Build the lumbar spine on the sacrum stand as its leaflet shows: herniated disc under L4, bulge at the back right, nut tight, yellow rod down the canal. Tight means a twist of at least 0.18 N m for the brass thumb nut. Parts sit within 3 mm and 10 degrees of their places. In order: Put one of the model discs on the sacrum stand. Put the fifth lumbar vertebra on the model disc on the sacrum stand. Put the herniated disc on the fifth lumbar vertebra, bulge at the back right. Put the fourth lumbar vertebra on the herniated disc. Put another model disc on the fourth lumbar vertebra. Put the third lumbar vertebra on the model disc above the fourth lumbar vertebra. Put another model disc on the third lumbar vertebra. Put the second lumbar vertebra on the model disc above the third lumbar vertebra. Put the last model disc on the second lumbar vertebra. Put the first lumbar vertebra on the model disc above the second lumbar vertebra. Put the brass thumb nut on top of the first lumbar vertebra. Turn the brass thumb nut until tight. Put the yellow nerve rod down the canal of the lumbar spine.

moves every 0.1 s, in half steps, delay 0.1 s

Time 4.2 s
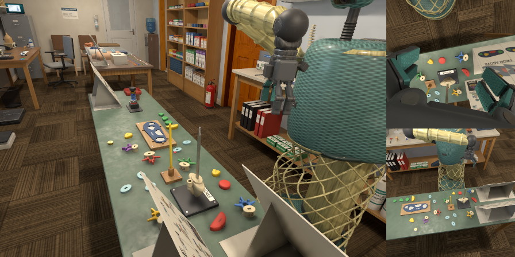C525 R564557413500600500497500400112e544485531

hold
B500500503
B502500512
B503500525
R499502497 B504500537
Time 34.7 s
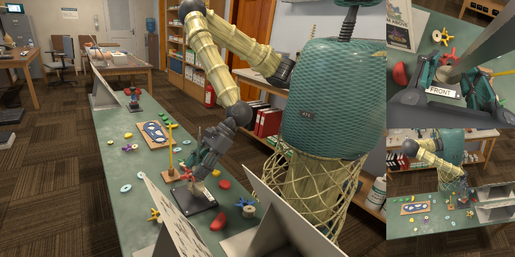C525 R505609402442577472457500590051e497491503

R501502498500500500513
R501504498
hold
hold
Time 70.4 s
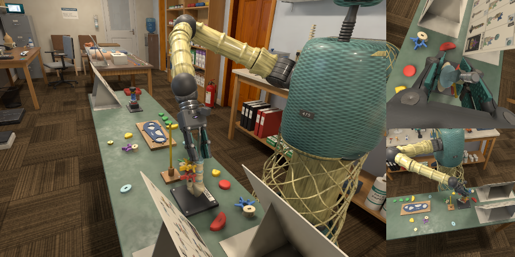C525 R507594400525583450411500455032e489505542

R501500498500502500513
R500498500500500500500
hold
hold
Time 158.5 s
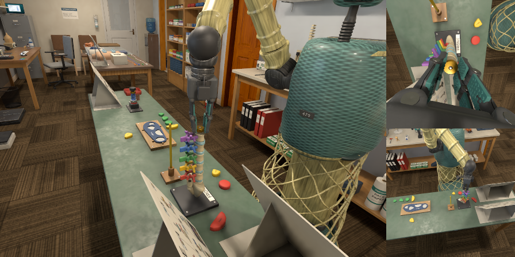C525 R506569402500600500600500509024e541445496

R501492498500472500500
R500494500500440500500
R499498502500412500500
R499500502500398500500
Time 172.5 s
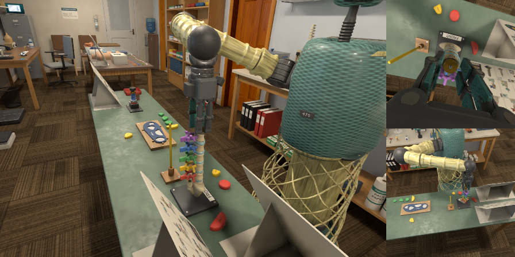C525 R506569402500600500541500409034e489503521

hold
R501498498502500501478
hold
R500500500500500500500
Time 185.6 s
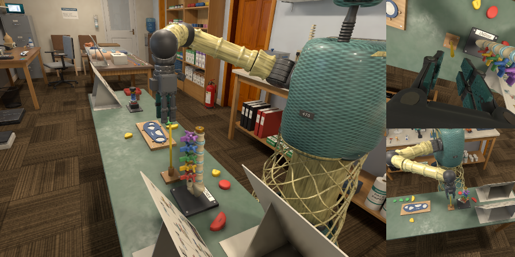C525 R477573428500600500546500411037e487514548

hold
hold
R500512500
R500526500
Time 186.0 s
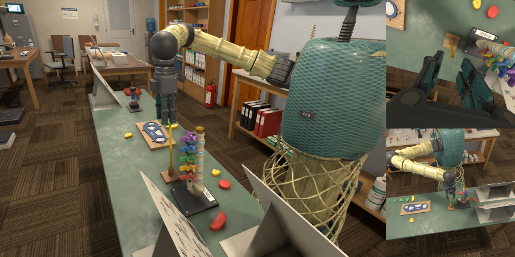C525 R477574428500600500545500411037e487514548

R500534500
R500534500
R502526501
R503518499
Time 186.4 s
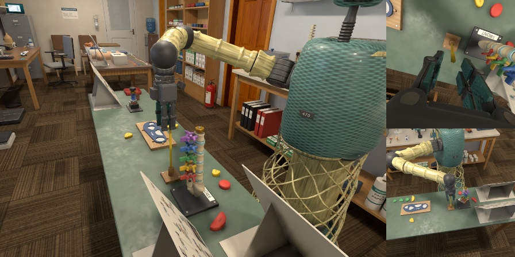C525 R477581428500600500545500411037e487516548

R501508498
R500504500
hold
R502500501499502502463
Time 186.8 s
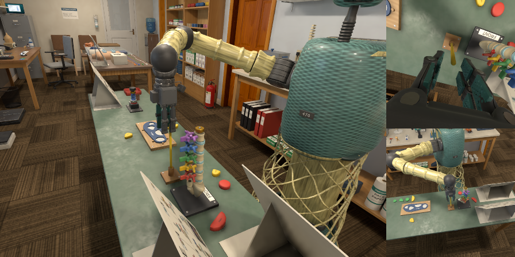C525 R477583428500600500545500411037e486517548

R501498498
R501498498502500501500
hold
hold
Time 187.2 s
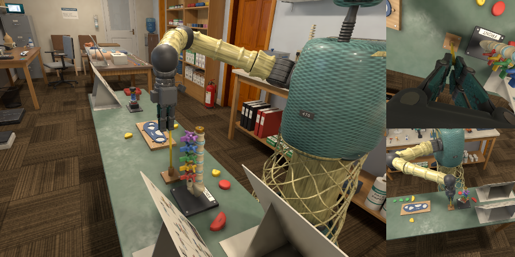C525 R477583428499600500545500411008e486517548

hold
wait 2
R500476500
R500450500
R500416500
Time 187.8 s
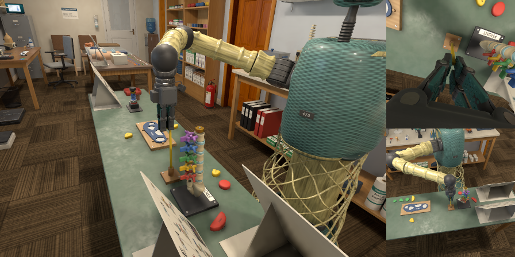C525 R477582428500600500545500411008e487516548

R503392499500500500500
R503374497e513458495
R504366495e514456488
R505364493
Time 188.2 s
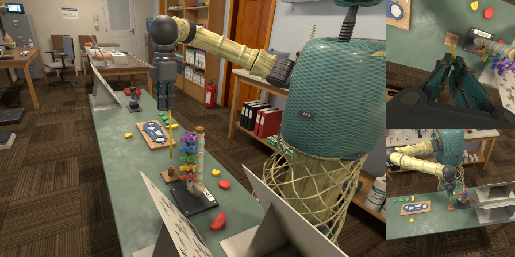C525 R477559428500600500545500411008e489508548

R507364488
R513364480
R520368469
R529380449
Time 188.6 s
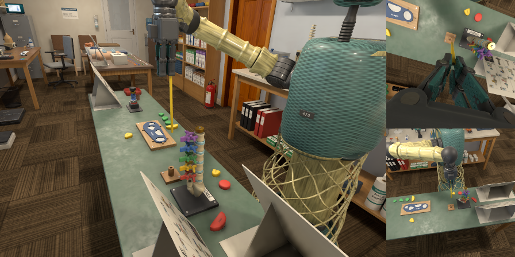C525 R478530426500600500545500411008e493496543

R537394433e539422425
R544418423e542424422
R551440422
R552482425
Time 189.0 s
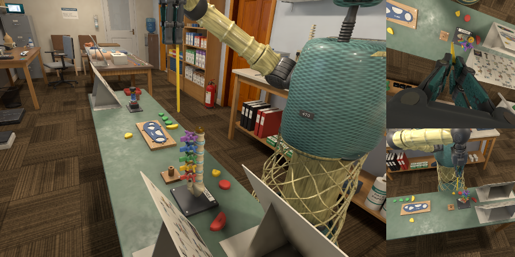C525 R486507413500600500545500411008e500481528

R549520432
R538546451
R525554474
R510546491
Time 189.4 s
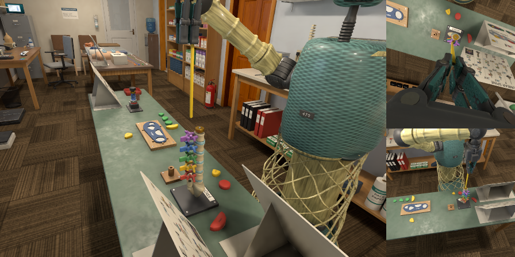C525 R496508399499600501545501411008e503478516

R503532499
R502516501
hold
hold
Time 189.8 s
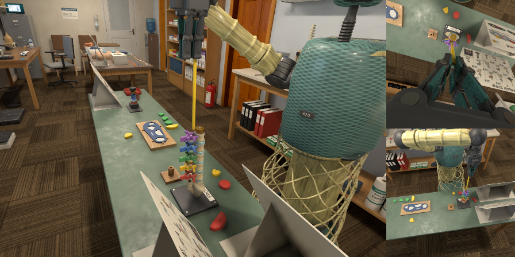C525 R497516398500600500545500411008e501480516

hold
R500502500
R500506500499498502500
R500512500
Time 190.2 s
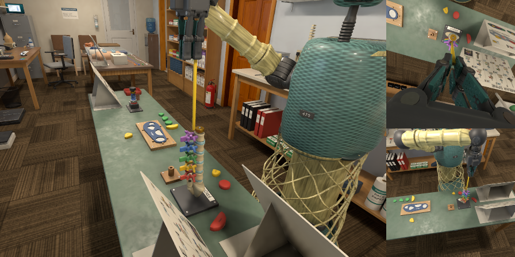C525 R497516398499600500545500411008e501480516

R500522500
R498542499
R497560501
R500578500
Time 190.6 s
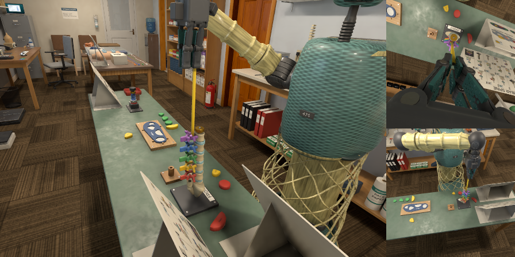C525 R497521398499600500546500411008e500482517

R501592498
R501598498
R501596498
R500594500
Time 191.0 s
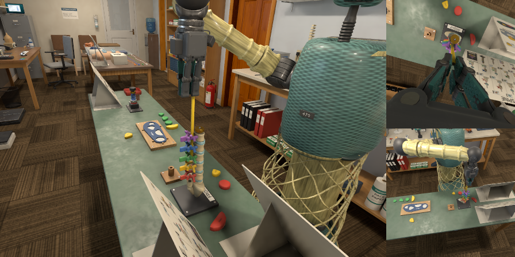C525 R497543398499600500546500411008e496489518

R500590500
R498574499
R500554500
R499526502
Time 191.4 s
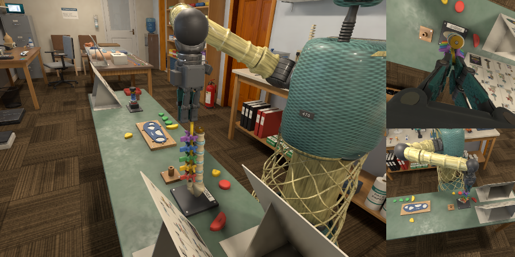C525 R496561398499600500546500411008e492496518

hold
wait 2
R503500499
R503504499
R502508501
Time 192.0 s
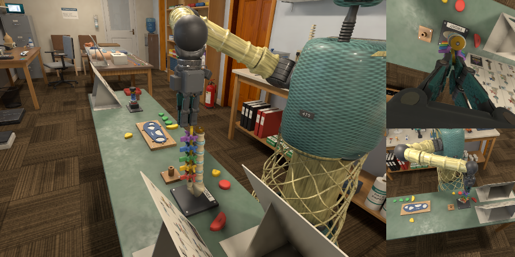C525 R496563398499600500546500411008e491498518

R500512500
R500512500
R501510498
R501510498
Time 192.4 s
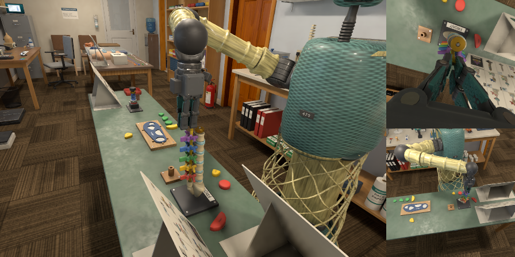C525 R496565398499600500546500411008e491499518

R500510500
R502510501
R502510501
R501510498
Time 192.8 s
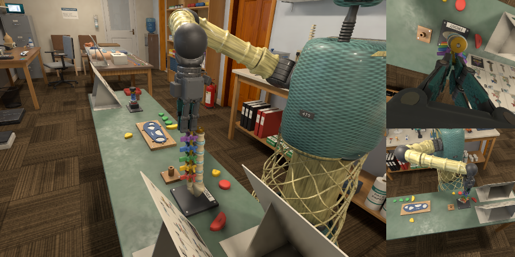C525 R496568398499600500546500411008e491500518

R501508498
R500500500
hold
hold
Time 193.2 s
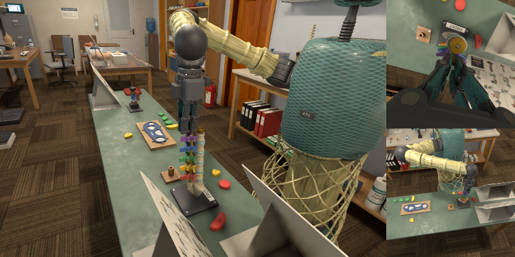C525 R497568398499600500546500411008e490500518

hold
hold
hold
R501500498500500500522
hold
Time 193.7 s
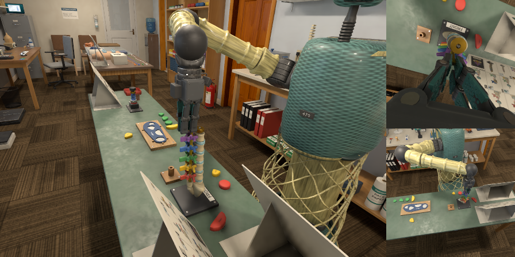C525 R496568398499600499546500411008e490500518

hold
R500498500
R500492500
R502482501
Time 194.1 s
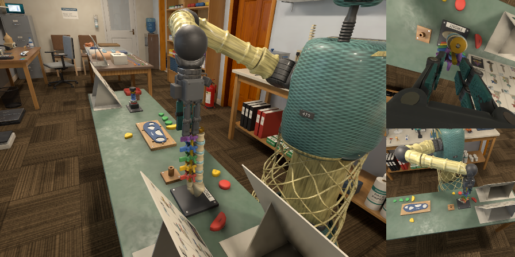C525 R496568398499600500546500411030e490500518

R502464501
R503442499
R503424499
R500416500
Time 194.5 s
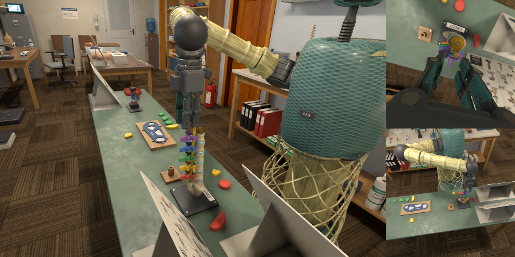C525 R496561398499600499546500411030e492497518

R499416502
R501428503
R500446500
R501466498
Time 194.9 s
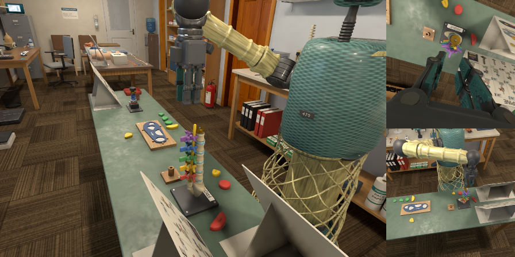C525 R496543398499600499546500411030e495490519

R501482498
hold
R502498501
hold
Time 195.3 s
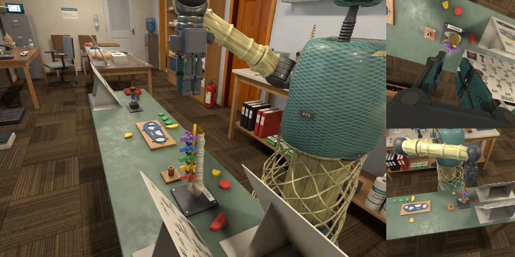C525 R496539398499600499546500411030e496489519

hold
R505514498500502500500
R508532497501502498500
R508556497
R507572499
